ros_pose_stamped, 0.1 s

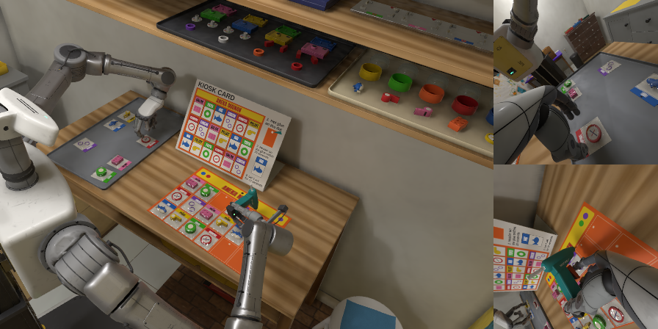R 574 -195 104, -10 99 -1, 48 4 -88, 45, tips 14 26 137, 33 110 135, 5 63 129, -14 65 127. L 577 370 67, -2 -1 -100, 97 26 -2, 54, tips 13 -16 134, 26 -85 136, 7 -85 135, -11 -43 71. Base. Camera -26 -772 1063, 54 50 -68, 74 -67 9
right_pose: {position: {x: 0.5738, y: -0.1950, z: 0.1043}, orientation: {x: -0.677, y: -0.210, z: -0.140, w: 0.691}}
right_gripper: {position: 0.0447}
right_thumb: {thumb_x: 0.0142, thumb_y: 0.0259, thumb_z: 0.1373}
right_index: {index_x: 0.0330, index_y: 0.1101, index_z: 0.1352}
right_middle: {middle_x: 0.0045, middle_y: 0.0635, middle_z: 0.1290}
right_ring: {ring_x: -0.0140, ring_y: 0.0647, ring_z: 0.1267}
left_pose: {position: {x: 0.5765, y: 0.3701, z: 0.0666}, orientation: {x: -0.608, y: -0.794, z: 0.009, w: 0.004}}
left_gripper: {position: 0.0537}
left_thumb: {thumb_x: 0.0128, thumb_y: -0.0155, thumb_z: 0.1342}
left_index: {index_x: 0.0256, index_y: -0.0853, index_z: 0.1355}
left_middle: {middle_x: 0.0071, middle_y: -0.0855, middle_z: 0.1353}
left_ring: {ring_x: -0.0108, ring_y: -0.0432, ring_z: 0.0710}
base: {forward: 0.0000, left: 0.0000, turn_left: 0.000}

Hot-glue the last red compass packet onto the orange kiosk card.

right_pose: {position: {x: 0.5732, y: -0.1958, z: 0.0939}, orientation: {x: -0.672, y: -0.209, z: -0.137, w: 0.697}}
right_gripper: {position: 0.0302}
right_thumb: {thumb_x: 0.0220, thumb_y: 0.0656, thumb_z: 0.1250}
right_index: {index_x: 0.0331, index_y: 0.1107, index_z: 0.1351}
right_middle: {middle_x: 0.0053, middle_y: 0.0480, middle_z: 0.1199}
right_ring: {ring_x: -0.0118, ring_y: 0.0481, ring_z: 0.1186}
left_pose: {position: {x: 0.5736, y: 0.3772, z: 0.0433}, orientation: {x: -0.606, y: -0.795, z: 0.008, w: 0.006}}
left_gripper: {position: 0.0538}
left_thumb: {thumb_x: 0.0126, thumb_y: -0.0157, thumb_z: 0.1341}
left_index: {index_x: 0.0256, index_y: -0.0847, index_z: 0.1356}
left_middle: {middle_x: 0.0071, middle_y: -0.0849, middle_z: 0.1352}
left_ring: {ring_x: -0.0107, ring_y: -0.0432, ring_z: 0.0707}
